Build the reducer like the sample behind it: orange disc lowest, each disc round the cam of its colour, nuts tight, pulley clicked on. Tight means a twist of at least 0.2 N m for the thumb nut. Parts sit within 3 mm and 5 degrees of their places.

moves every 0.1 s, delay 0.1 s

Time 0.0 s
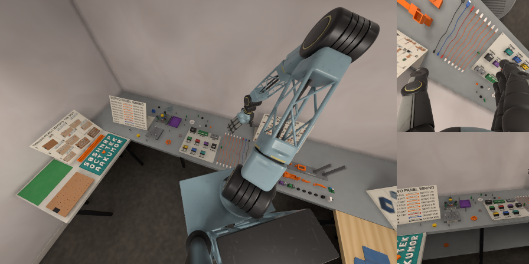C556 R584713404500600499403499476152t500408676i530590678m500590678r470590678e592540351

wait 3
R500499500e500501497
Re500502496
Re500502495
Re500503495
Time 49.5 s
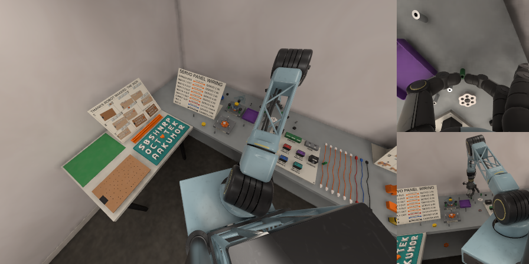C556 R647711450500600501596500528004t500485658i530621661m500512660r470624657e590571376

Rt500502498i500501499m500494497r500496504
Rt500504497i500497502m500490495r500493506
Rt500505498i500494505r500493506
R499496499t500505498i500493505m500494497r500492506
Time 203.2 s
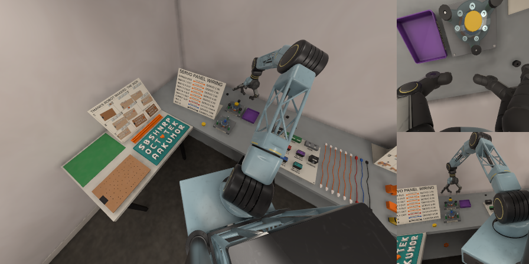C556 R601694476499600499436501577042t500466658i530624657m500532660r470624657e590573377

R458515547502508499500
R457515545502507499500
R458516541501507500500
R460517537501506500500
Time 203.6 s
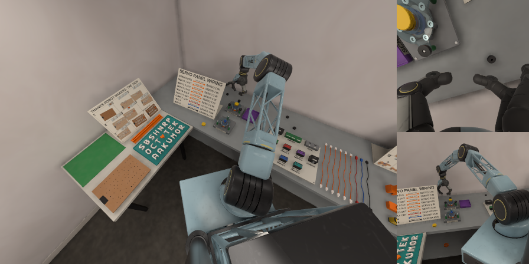C556 R584700496500600499447501585042t500466658i530624657m500532660r470624657e575593390

R469518529501505499500
R477518521501503499500
R487512511
R495505504
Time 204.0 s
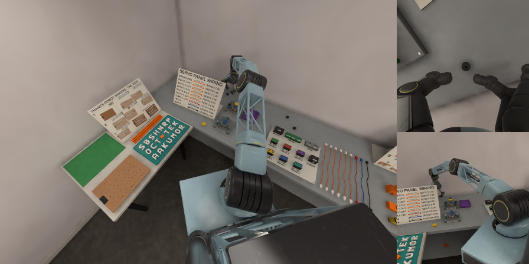C556 R572708507500600499452501588042t500466658i530624657m500532660r470624657e565610396

hold
hold
hold
hold
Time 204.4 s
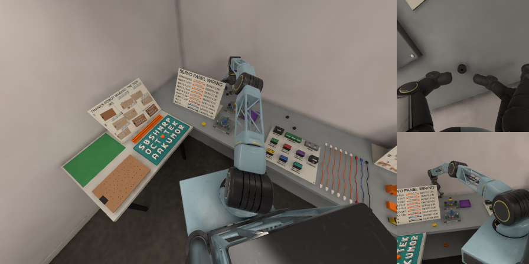C556 R571709507500600500452501588042t500466658i530624657m500532660r470624657e565610396

R499506500501501501500t500502500m500499500
R499512499t500506500m500495500
R499515498500501500500
R499513499t500505500m500495500
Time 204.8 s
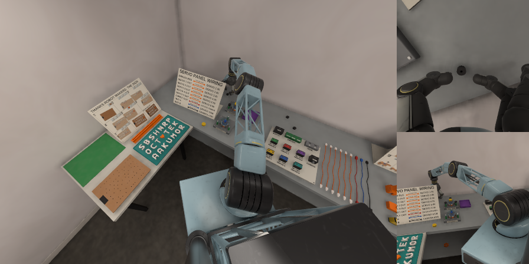C556 R571712507500600500453500588037t500469658i530624657m500529660r470624657e565611396

R500509500t500503500m500496500
R500505500t500499500m500499500
R500502500t500501499i500498502m500496499r500498502
Rt500501500i500501500m500499500r500501500
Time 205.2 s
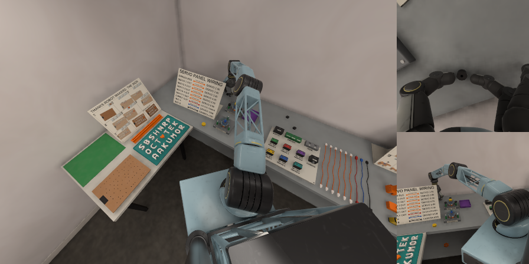C556 R571716507500600500453500588030t500472658i530624657m500525660r470624657e565613396

Rt500501499i500500501m500498499r500500501
Rt500503499i500495504m500494498r500497503
Rt500501500i500499500m500499500r500500499
Rt500504500i500502498m500497501
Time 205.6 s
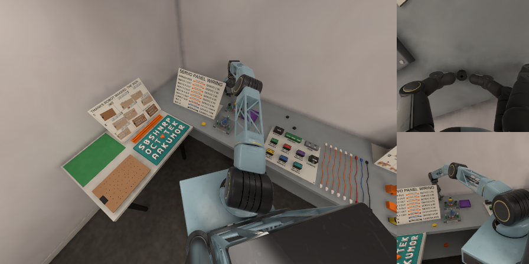C556 R571716507500600500453500588024t500473657i530620661m500521659r470623659e565613396

Rt500504500m500497501
Rt500504500m500496501r500502499
Rt500504500m500496500
Rt500504500
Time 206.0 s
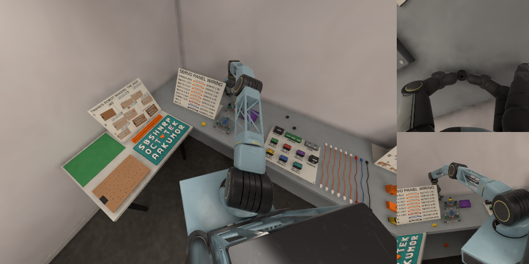C556 R571716507500600500453500588017t500477658i530621660m500518660r470626656e565613396

Rt500504500
Rt500500499m500499500
Rt500502499i500501499m500495498r500498502
Rt500504498i500497502m500491496r500494505
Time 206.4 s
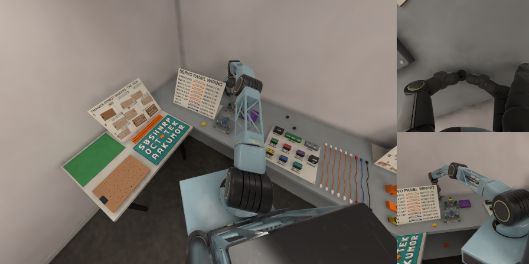C556 R571716507500600500453500588012t500480658i530621660m500516660r470625657e565613396

R500498499t500505498i500493505m500491496r500491508
R501490498t500499501i500506495m500503502r500502498
R503480496500502500500t500499501i500507494m500507503e509480495
R509474487500506500500m500507503e519463490
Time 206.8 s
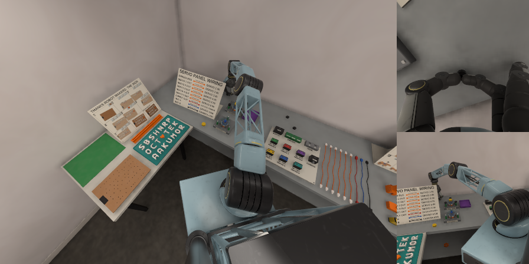C556 R571713507500600500453500589005t500483657i530616664m500511658r470621661e567608395

R515474476500509500500t500500501i500505496
R519475469500512501500i500508493
R521478463500514501500
R524480458499516500500i500504496
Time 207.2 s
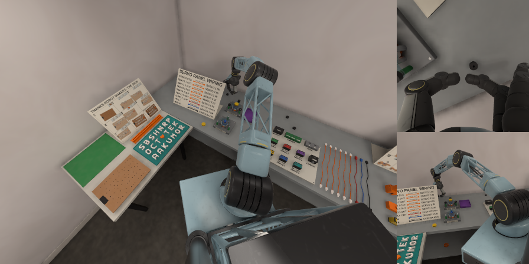C556 R578702496500600501468499595010t500482658i530623659m500515660r470625657e577584387

R525481453499518501500
R524482449499520501500
R523484444499523501500
R518485440499524500500
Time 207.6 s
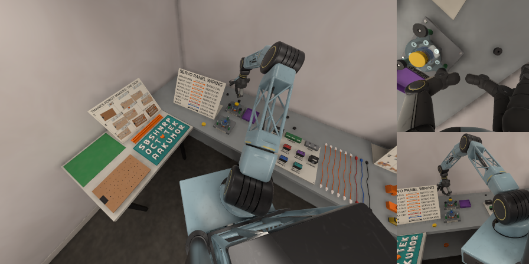C556 R588695475500600501496499600010t500482658i530625657m500515660r470625657e582561373

R510487438499525500500e500454466
R502488438499526501500
R492491438499526501500
R483493439499526501500
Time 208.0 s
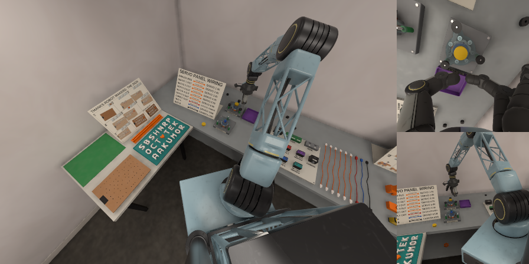C556 R592689448500600502535498594010t500482658i530625657m500515660r470625657e579540358

R474495442498525501500
R468497445498525500500
R463501448499524500500
R459504451499522501500
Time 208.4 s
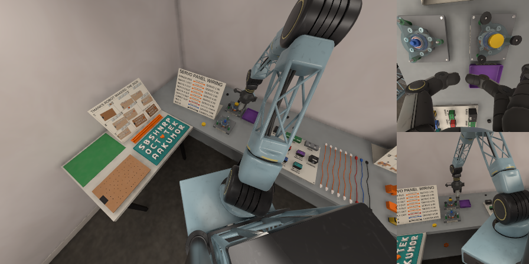C556 R580687422500600501568499573010t500482658i530625657m500515660r470625657e566527347

R459509454499521501500
R460514459499519500500
R468519469499514500500
R481521481499508500500
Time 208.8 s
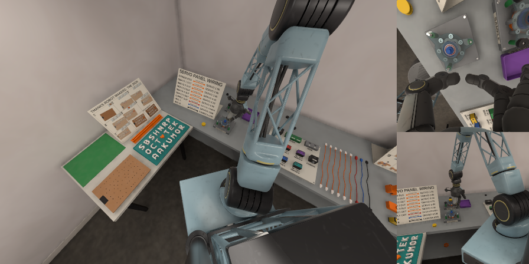C556 R563692403501600501587499550010t500482658i530625657m500515660r470625657e554522344

R492515492499504501500
R497506498
hold
hold
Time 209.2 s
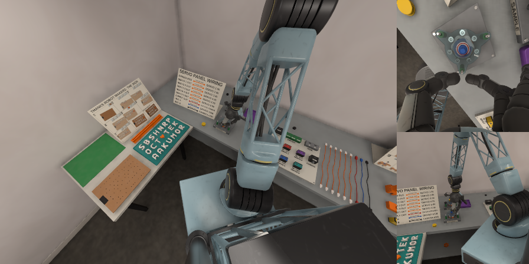C556 R559697399500600500590500544010t500482658i530625657m500515660r470625657e553524346

hold
hold
R504492508500501500500t500497500m500503500
R509486518500502500500t500494500m500507500
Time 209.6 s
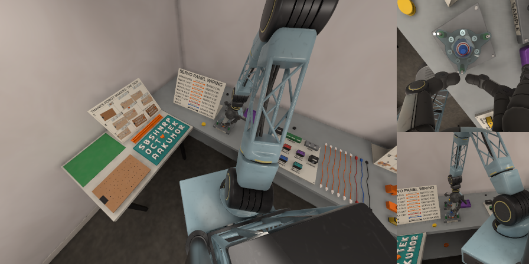C556 R559697399500600500589500545010t500482658i530625657m500515660r470625657e553524346

R516486533500504500500t500492500m500508500
R522490547500506500500e511512514
R525495555500507500500e512518522
R524497558500507500500e509523526
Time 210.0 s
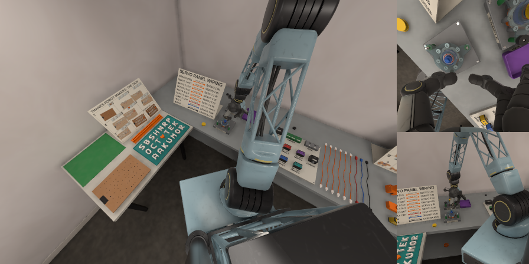C556 R566691413500600500592500539024t500475658i530625657m500523660r470625657e556526348

R521499560500507500500e507526529
R518502561501508499500e505529530
R515503561501508499500
R510504562501507500500
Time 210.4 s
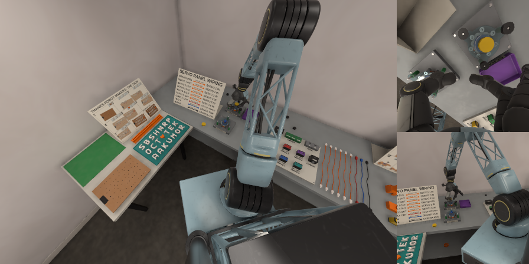C556 R576691443500600499596500527026t500474658i530625657m500524660r470625657e559541365

R505506563501507500500
R501508563501508500500
R496508561501507499500
R494509558501507499500
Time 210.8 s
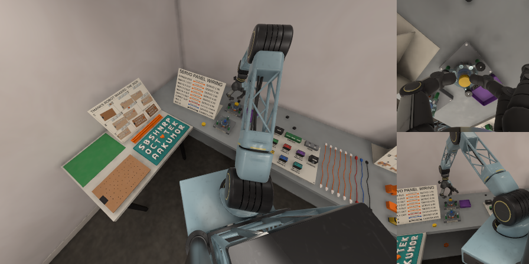C556 R578694470500600499599501515027t500474658i530625657m500524660r470625657e558560379

R492510553502506500500
R491511548502505500500
R492511543501505500500
R492513538501505500500
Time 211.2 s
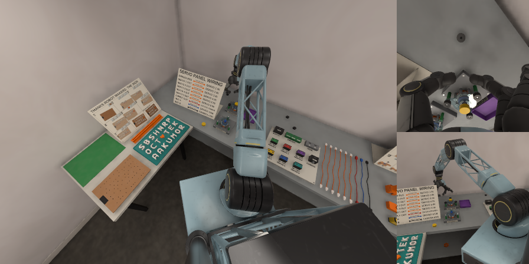C556 R575698493500600499600500507027t500474658i530625657m500524660r470625657e556583391

R492515533501504500500
R493515527501503500500
R495517517
R498518507
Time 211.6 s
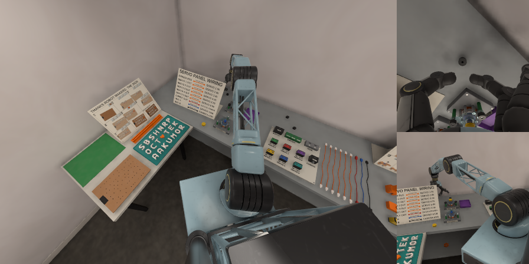C556 R572705506500600498600500501027t500474658i530625657m500524660r470625657e555605396

R500510502
hold
hold
hold
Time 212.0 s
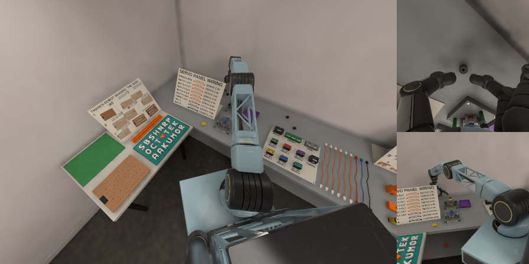C556 R571708507500600499600500501027t500474658i530625657m500524660r470625657e555608397

hold
R501507500501501500500
R502514500
R502517499
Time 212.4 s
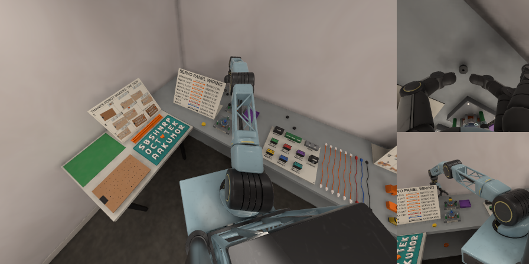C556 R572710507500600500600500500027t500474658i530625657m500524660r470625657e556608397

R501514500
R500510500
R500507500
R500503500
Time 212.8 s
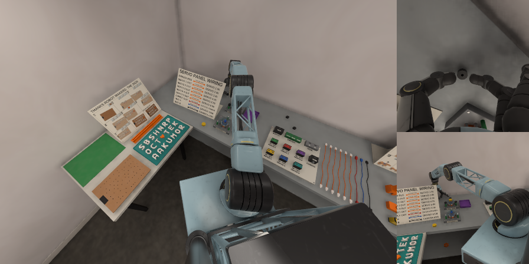C556 R572716506500600500600500500027t500474658i530625657m500524660r470625657e556612397

hold
hold
Rt500505500m500497500
Rt500507500m500495500
hold
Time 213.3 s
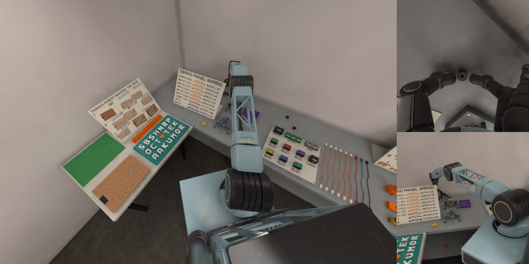C556 R572717507500600500600500500023t500476658i530625657m500523660r470625657e556612397

Rm500495500
Rt500498500m500499500
Rt500500498i500498502m500496498r500498502
Rt500503497i500493506m500493496r500493506
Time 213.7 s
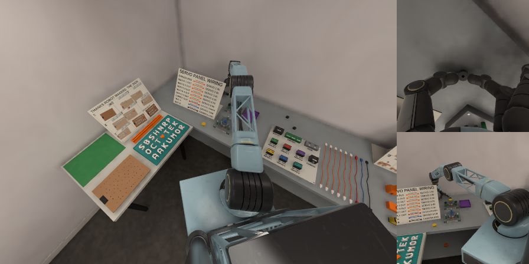C556 R572716507500600500600500500017t500479658i530625657m500519660r470625657e556612397

Rt500505497i500493506m500491496
Rt500506497i500492506m500491496r500492506
Ri500492506r500492506
Ri500492506m500490496r500492506
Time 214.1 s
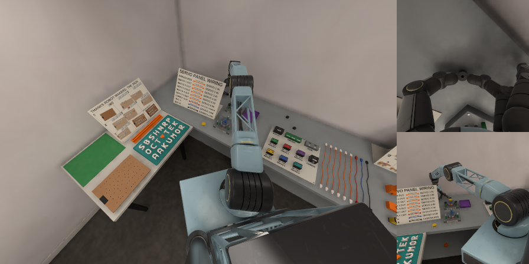C556 R572717507500600500600500500017t500478658i530616664m500519660r470616664e556612397

Ri500492505r500492505
Ri500492505r500492505
R500495499i500492505r500492505
R500486498i500492505r500492505
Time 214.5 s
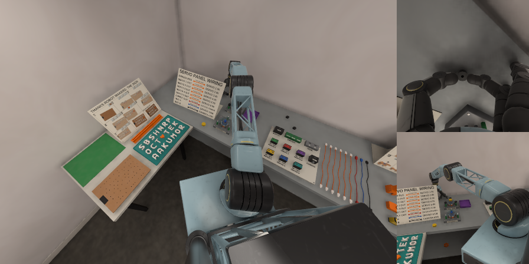C556 R572716506500600500600500500017t500478658i530606670m500519660r470606671e556611397

R501478493i500492504
R504476483500498500500
R506474476500497500500i500496502
R507476469500496500500i500497501
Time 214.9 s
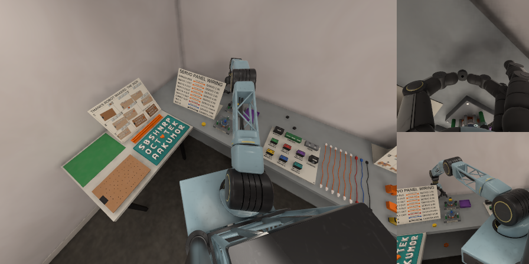C556 R573707502500600501600500502017t500478658i530598675m500518660r470600675e556593393

R507479464499496500500e505445480
R507481460499495500500e506448479
R508481455499494499500e505447475
R508482449499494499500e505448472
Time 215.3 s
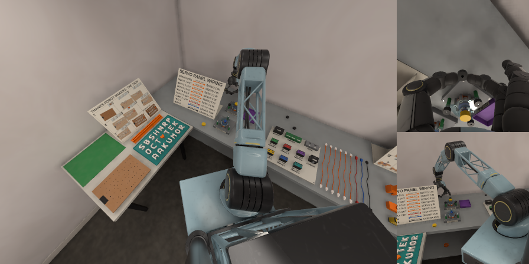C556 R576699488500600501600500508017t500478658i530595676m500518660r470599675e557574387

R506483445499494500500
R503486443499493500500
R500488442499493500500
R497489442499493500500
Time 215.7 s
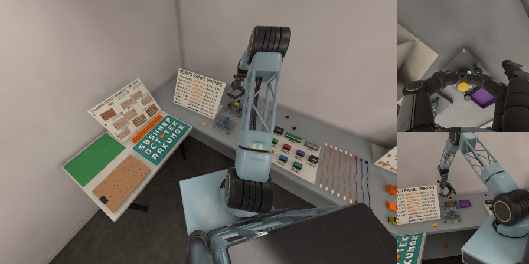C556 R578692461501600502598499519017t500478658i530595676m500518660r470599675e559547370

R493491442499493500500
R488493442498493500500
R484495443498493501500
R482497445499493501500
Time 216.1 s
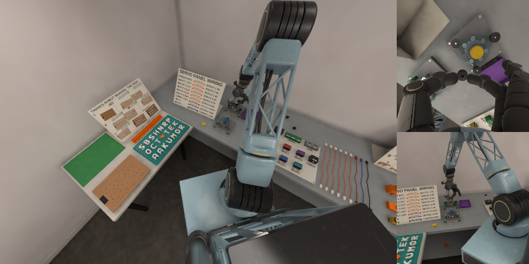C556 R575688436501600502595499530017t500478658i530595676m500518660r470599675e558532355

R480500445499493500500
R477504446498493500500
R476510450498493500500e495487483
R478515455499494500500
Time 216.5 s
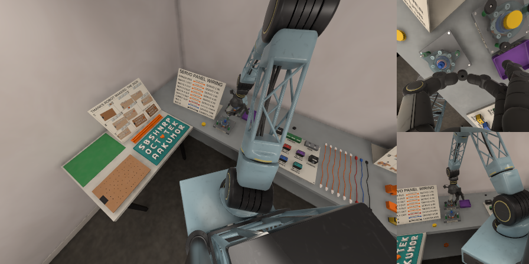C556 R565689412500600501592499540017t500478658i530595676m500518660r470599675e555523345

R484519468499496500500
R490521481499498500500
R497514492
R500504498
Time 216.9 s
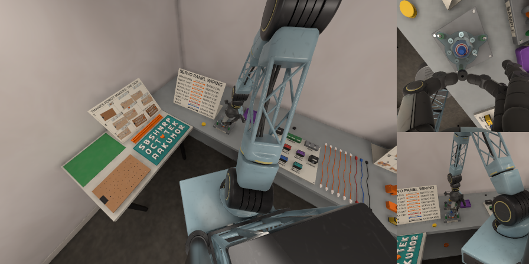C556 R560696400501600501589499545017t500478658i530595676m500518660r470599675e553523346

hold
hold
hold
R500500500
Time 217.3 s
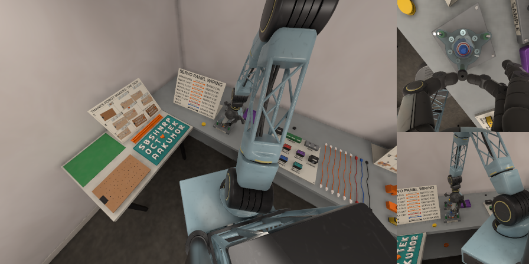C556 R559697399500600500589499545017t500478658i530595676m500518660r470599675e553524346

hold
hold
R500501499
R500503498
R501504498
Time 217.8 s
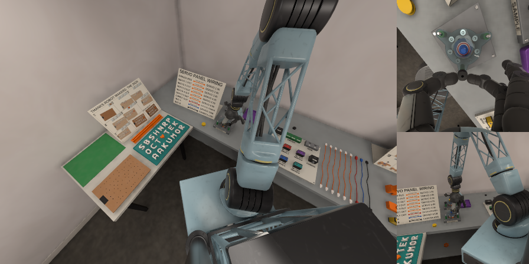C556 R559698399500600500589499545017t500478658i530595676m500518660r470599675e553524347

R501505498
R501505499
R500504500
hold
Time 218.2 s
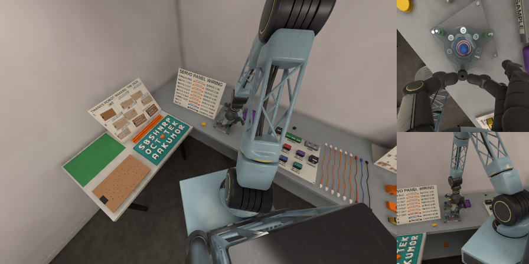C556 R560700398500600500589500545017t500478658i530595676m500518660r470599675e554525348

hold
R500500500
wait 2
R500501500
R500502500
R500502500
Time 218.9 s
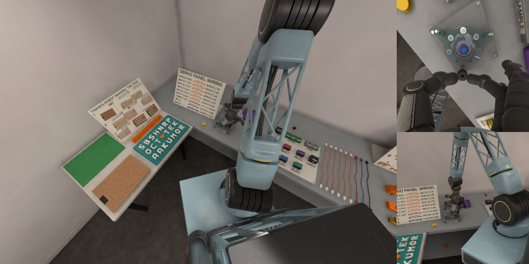C556 R560700399500600500589499545017t500478658i530595676m500518660r470599675e554526349

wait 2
Rt500503499m500495498
Rt500501500m500499500
Rt500499500m500501500
hold
Rt500498500m500502500
Rt500498500m500502500
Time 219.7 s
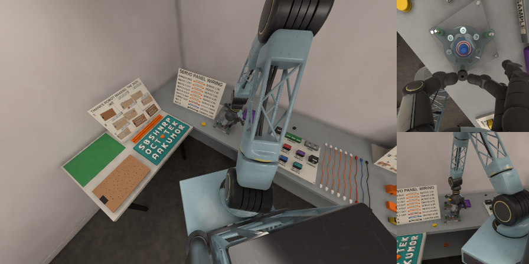C556 R560701399500600500589499545020t500477658i530595676m500520660r470599675e554526349

Rt500496500m500505500
Rt500497500i500509496m500504500r500507496
Ri500519490r500514491
Ri500520488r500519487
Ri500516489r500516488
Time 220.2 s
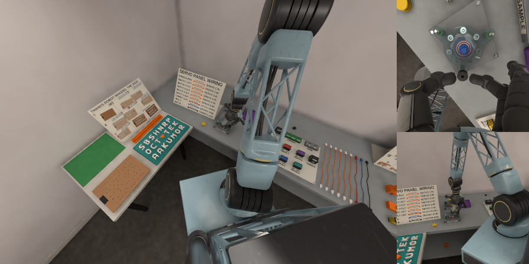C556 R560701399500600500589499545026t500474658i530611668m500524660r470612667e554526349

Ri500512491r500511491
R499501502i500508493r500507494
R497504506500499501500i500505496
R495506508i500502498
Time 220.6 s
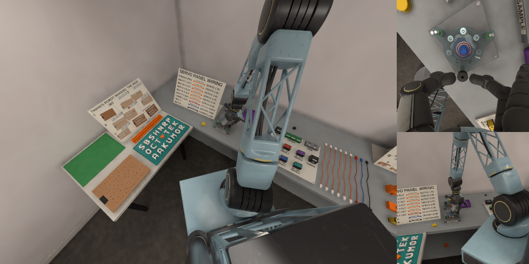C556 R559701399500600500589500545027t500474658i530622659m500524660r470623658e553526349

R496506509i500504496
R492504504t500501500i500503497
R486502497i500503497
R490500493i500504496
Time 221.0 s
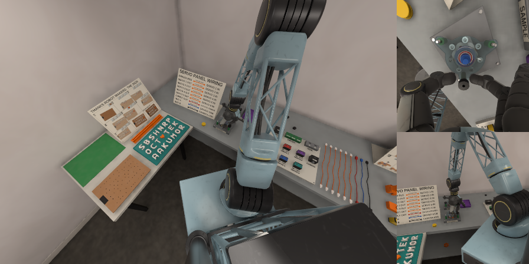C556 R555703401500600500589500546027t500474658i530622660m500524660r470624657e552528352

R504500494
R512500491m500497499
R512500486i500503497
R506500483m500496499
